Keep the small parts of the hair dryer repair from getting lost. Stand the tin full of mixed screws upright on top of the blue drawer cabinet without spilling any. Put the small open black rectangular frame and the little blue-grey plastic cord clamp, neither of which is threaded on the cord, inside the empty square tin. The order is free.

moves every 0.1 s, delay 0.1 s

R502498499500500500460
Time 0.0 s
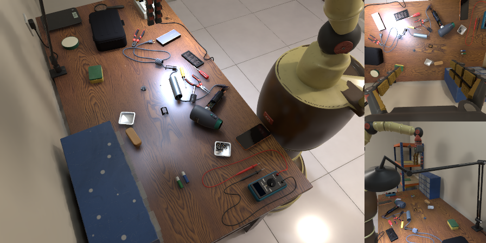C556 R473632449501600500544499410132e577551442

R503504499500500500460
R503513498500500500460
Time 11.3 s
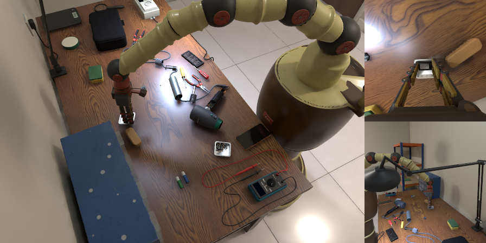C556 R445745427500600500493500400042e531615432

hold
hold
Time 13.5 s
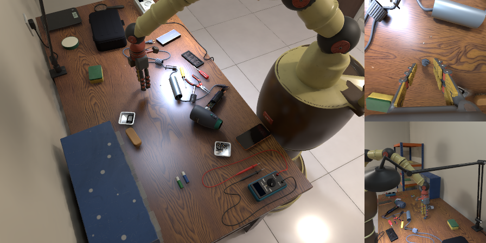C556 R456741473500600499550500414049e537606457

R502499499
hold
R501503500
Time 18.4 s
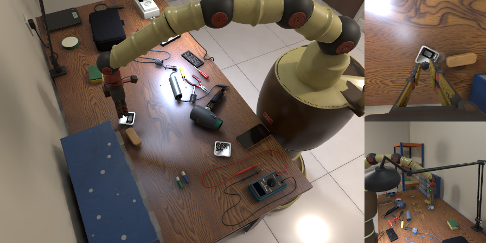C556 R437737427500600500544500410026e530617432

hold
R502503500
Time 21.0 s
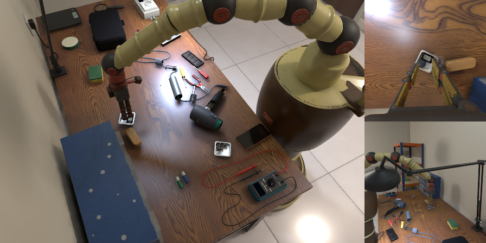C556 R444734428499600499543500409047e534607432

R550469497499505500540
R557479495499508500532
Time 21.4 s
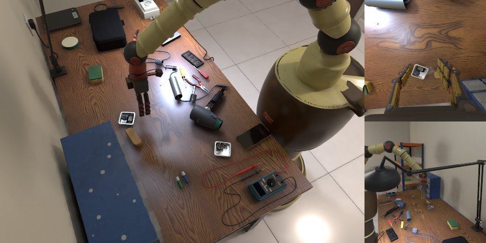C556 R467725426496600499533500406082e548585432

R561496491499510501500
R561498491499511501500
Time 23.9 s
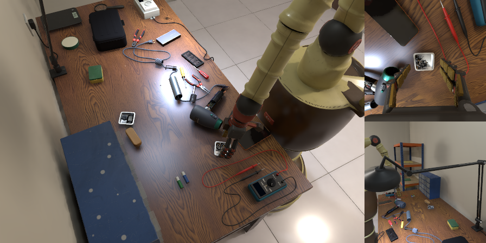C556 R547741388486599501489500401088e590575408

hold
hold
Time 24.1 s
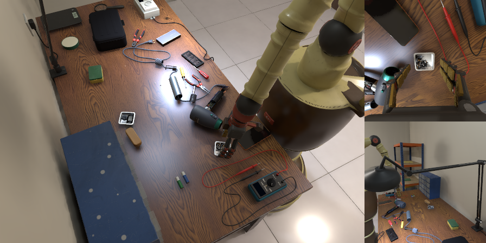C556 R547741388486599501489500401088e589575408

hold
R500507502500501500500
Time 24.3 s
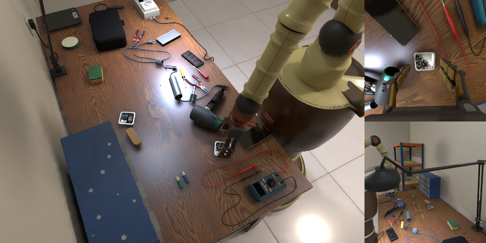C556 R547741388486599501489500401088e589575408

R499516504
R499518504500501500500
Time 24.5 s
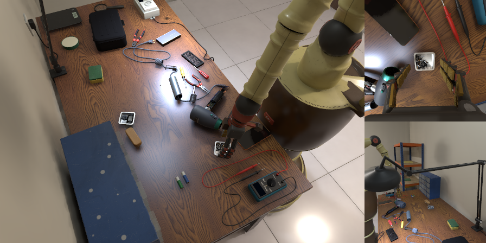C556 R547744388486599502488500401088e588579408

R500513502
R501506501
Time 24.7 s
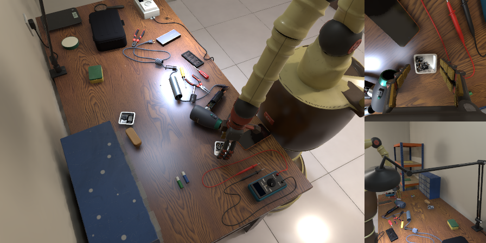C556 R546748389486599502488500401088e587582407

R501501501
hold
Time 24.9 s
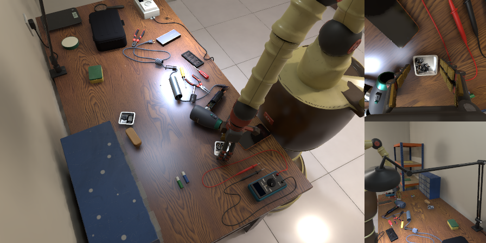C556 R547749389486599502488500401088e587582407

R500499501
hold
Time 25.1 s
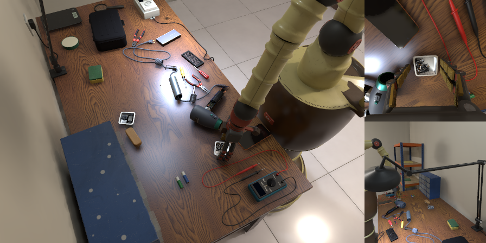C556 R546749389486599502488500401088e587582407

hold
R501499501500500500472
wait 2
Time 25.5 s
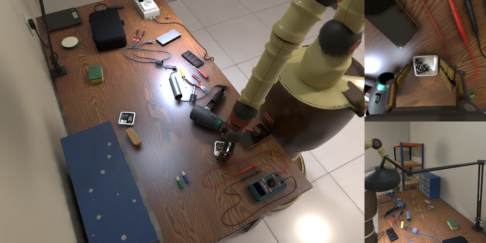C556 R547749389486599502488500401088e587583407

R500498501
hold
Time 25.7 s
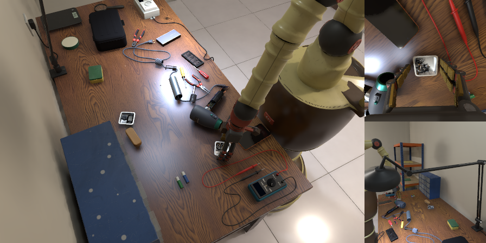C556 R546749389486599502488500401083e587583407

hold
hold
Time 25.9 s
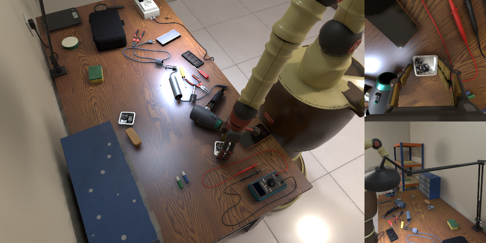C556 R546749389486599502488500401068e587583407

hold
hold
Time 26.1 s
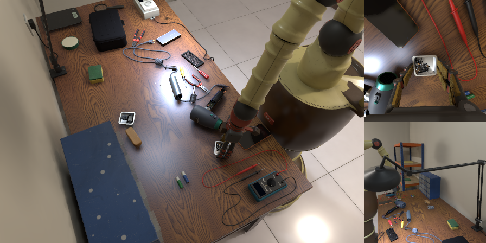C556 R546749389486599502488500401067e587582407

hold
R501499501500500500490
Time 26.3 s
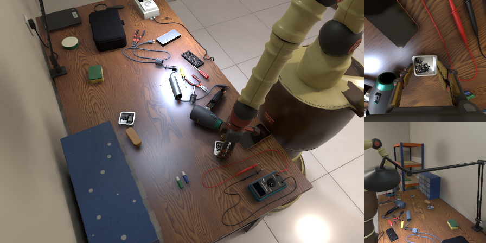C556 R546749389486599502488500401066e587582407

hold
hold
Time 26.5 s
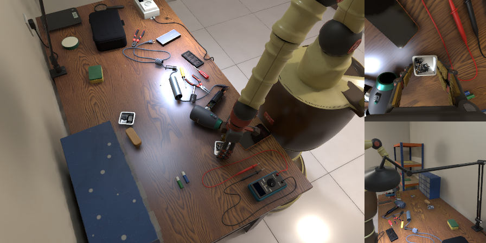C556 R547749389486599502488500401066e587582407

hold
hold
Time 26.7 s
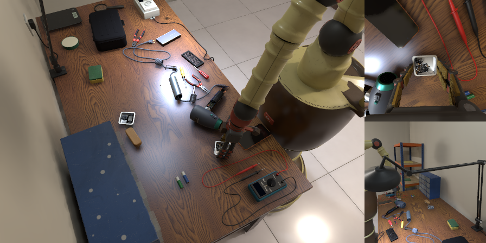C556 R547749389486599502488500401066e587582407

hold
hold
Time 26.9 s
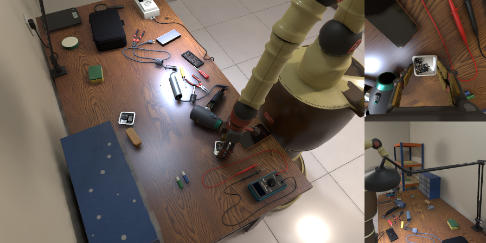C556 R547749389486599502488500401066e587582407

R500491501
R500481501
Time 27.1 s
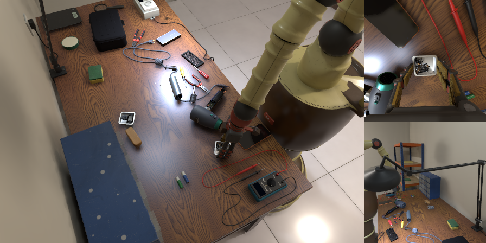C556 R547748389486599502488500401066e588582407

R498469500
R497461500
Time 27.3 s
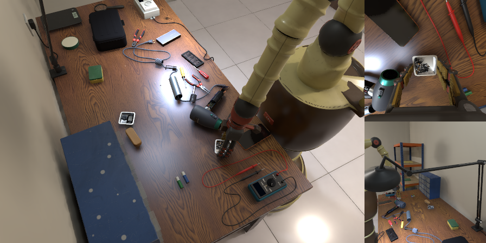C556 R546742389486599502488500401066e589576408

R492452498500499500500
R487447496500498500500
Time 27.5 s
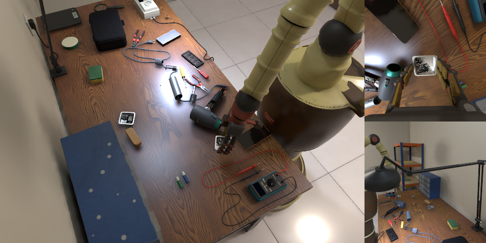C556 R545732388485599501488499401066e592568410

R481445494500496499500
R477446492501494499500
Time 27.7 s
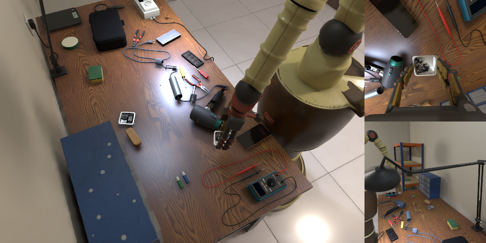C556 R541720387485599500491499400066e595561413

R473448490501493500500
R470450488500493500500
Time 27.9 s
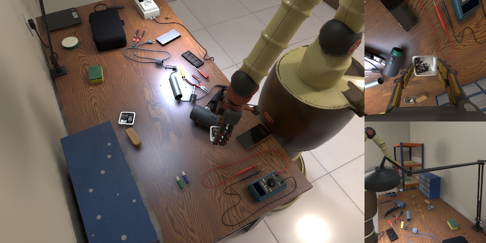C556 R535710384485599500496500400066e598556415

R469450487500492500500
R469451488500492500500
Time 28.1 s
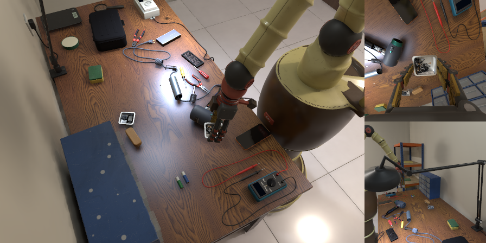C556 R529699381486599499502500400066e599553417

R468451488500491500500
R467453488500491500500
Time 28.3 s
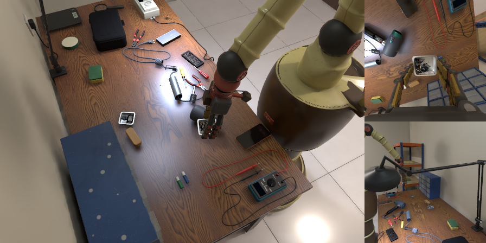C556 R522689378486599498509499400066e600550418

R465455487500491500500
R462458485500491501500
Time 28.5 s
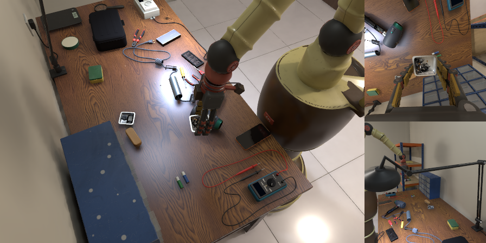C556 R514679375487599497516499401066e598549418

R459463484500491501500
R456467483500491500500
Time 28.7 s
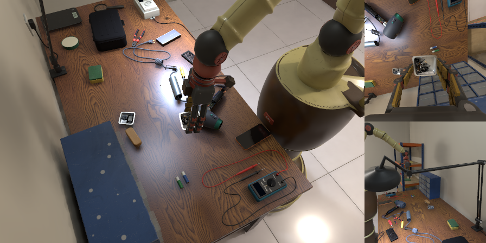C556 R505671371487599497523500403066e595550417

R453473482500491500500
R451478481500492501500
